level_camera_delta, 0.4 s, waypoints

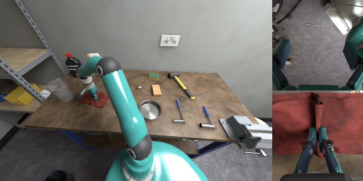R -315 579 468, -1 100 0, 95 1 -31, 4. L -354 399 -275, 0 100 0, 75 0 66, 96. Camera 595, 0 73 69, 100 0 0

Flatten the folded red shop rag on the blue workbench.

R492462498500500500502 L500500500
